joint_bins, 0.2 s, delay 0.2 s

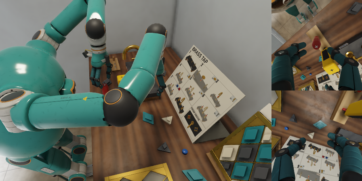R joints 116 54 -68 88 102 -102 -51, 525 -121 222, 0 0 -100, -38 93 0, 59, tips 0 -39 146, 12 37 146, -12 37 146. L joints 142 45 -86 115 -57 78 146, 325 -16 222, -1 0 -100, 64 77 -1, 57, tips 0 38 145, 12 -36 146, -12 -36 146. Torso joints 423. Base. Camera 342 -656 692, 15 74 -65, 98 -21 -2

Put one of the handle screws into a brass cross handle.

128 128 128 128 128 128 128 119 128 128 128 128 128 128 128 128 128 125 125 122 132 121 120 134 111 128 127 128 128 129 128 128 128 128 128 128 128 128
